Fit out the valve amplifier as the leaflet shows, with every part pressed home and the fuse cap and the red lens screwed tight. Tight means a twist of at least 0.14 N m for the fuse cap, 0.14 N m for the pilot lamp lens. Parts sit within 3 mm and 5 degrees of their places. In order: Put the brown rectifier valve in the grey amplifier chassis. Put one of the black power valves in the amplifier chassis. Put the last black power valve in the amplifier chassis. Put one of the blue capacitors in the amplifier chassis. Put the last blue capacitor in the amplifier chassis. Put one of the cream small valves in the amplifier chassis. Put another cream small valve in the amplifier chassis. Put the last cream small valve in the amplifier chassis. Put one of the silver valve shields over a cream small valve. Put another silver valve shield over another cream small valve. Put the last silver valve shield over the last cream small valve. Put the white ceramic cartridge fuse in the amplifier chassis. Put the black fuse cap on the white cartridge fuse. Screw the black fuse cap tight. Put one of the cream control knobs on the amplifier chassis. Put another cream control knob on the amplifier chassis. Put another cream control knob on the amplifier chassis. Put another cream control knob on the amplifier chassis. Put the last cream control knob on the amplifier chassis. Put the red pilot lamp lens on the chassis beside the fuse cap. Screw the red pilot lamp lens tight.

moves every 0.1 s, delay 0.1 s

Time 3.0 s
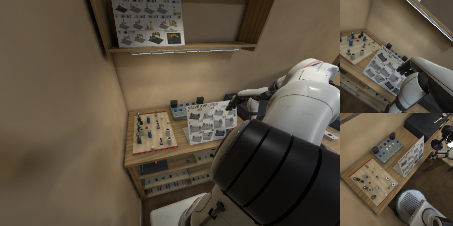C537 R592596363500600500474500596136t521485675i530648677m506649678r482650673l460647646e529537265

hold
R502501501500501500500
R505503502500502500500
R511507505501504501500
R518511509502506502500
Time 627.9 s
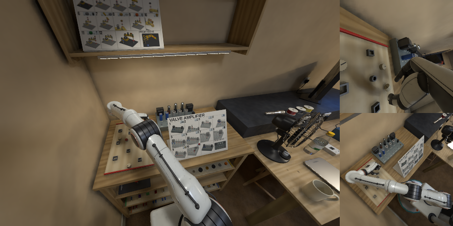C538 R450666408540585465567499574026t521532677i522598678m509561605r485557594l470556584e474589327

R501500500497500498500t500503499i500497499l500500501
R502500500499500499500t501511498i501491498m500500497r500501497l500500498
Rt500502500i499501500m500500501r499500500l501500500
Rt500503500i500497500m500499500r499500500l500500499
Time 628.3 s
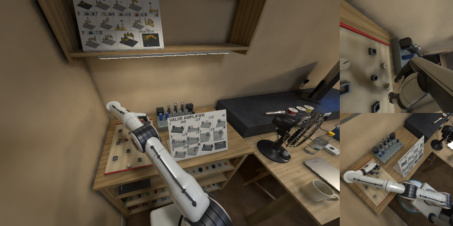C538 R450667408543581461567500574019t522537676i522593677m509562604r486557593l470556584e472595329

Rt499496501i499506501m500500502r500500502l500500501
hold
hold
hold
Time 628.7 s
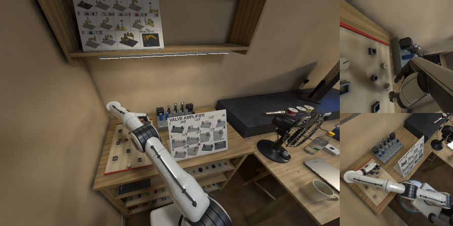C538 R450667408543582461567500574019t521538676i522594678m509561605r486557593l470556584e472595328

hold
R501499499
R501500499
R501502499
R501504499
R501505499
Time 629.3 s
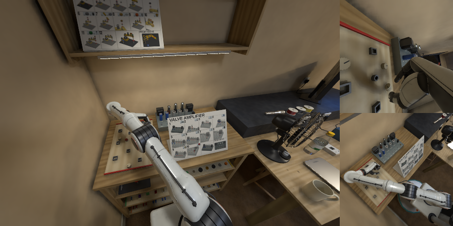C538 R450668408543582461567500574020t521537676i522595678m509562605r486557593l470556584e472595328

R501505499
R501505499
R501505499
R501505499
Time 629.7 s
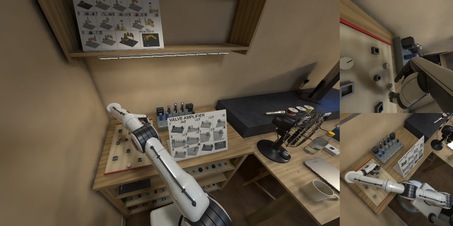C538 R450670408543581461567500574020t521537676i522595678m509562605r486557593l470556584e472596329

R501504499
R501504499500499500500
R501505499
R501504499
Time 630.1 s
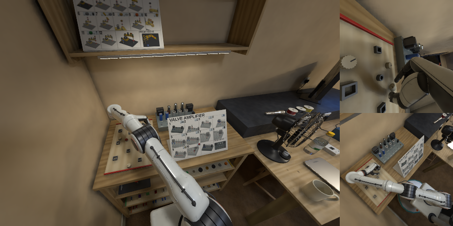C538 R450672408543581461567500575020t521537676i522595678m509562605r486557593l470556584e472597329

hold
R501500500
hold
R501499499
